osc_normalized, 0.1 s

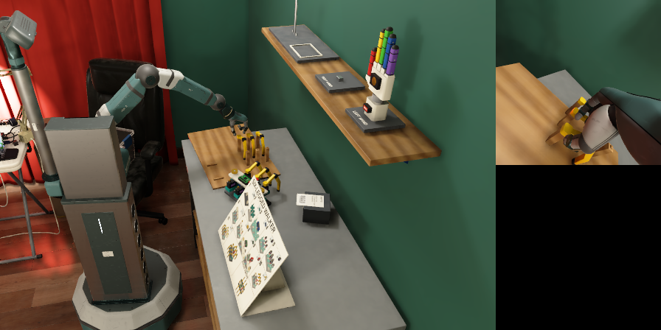R 321 -621 125, 5 0 -100, 31 -95 2, 20, tips 15 22 124, 15 72 126, 6 43 74. Base. Camera -1552 -529 1258, 81 -6 -58, -7 -100 0

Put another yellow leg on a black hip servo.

[-0.002, -0.002, -0.042, 0.000, 0.000, 0.000, 0.58, 0.000, 0.000, 0.000, 0.000, 0.000, 0.000, 0.000, 0.000, 0.000, 0.000, 0.000, 0.000]
